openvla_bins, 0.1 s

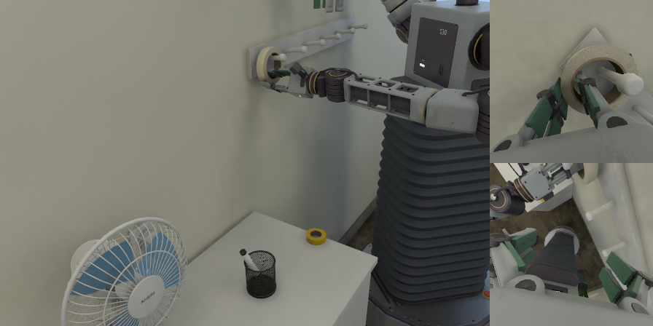R 250 -464 1173, 7 89 45, -12 -44 89, 112. L 77 -258 1193, -78 -20 59, 22 -97 -3, 25. Camera 779, -7 -89 -45

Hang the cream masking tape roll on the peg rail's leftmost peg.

128 128 128 128 128 128 255 126 129 131 128 128 128 0
